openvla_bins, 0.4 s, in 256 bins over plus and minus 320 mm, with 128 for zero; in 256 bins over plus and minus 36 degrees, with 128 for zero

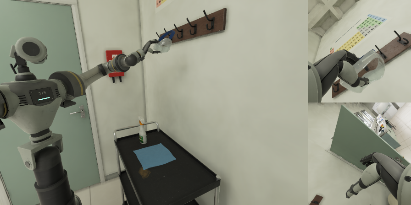R -467 -229 245, 86 -24 46, 51 31 -80, 81, tips 13 -10 103, 18 89 104, 3 89 105, -11 90 102, -24 88 86. L 32 -361 958, 93 -2 36, -5 98 18, 39, tips 13 -11 105, 18 -65 105, 3 -60 105, -10 -66 102, -23 -73 91. Camera 1500, -5 -97 -26

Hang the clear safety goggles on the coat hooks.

128 128 128 128 128 128 255 128 128 128 128 128 128 128 128 128 128 128 128 128 128 128 128 105 133 136 132 112 78 128 128 128 128 128 128 128 128 128 128 128 128 128 128 128
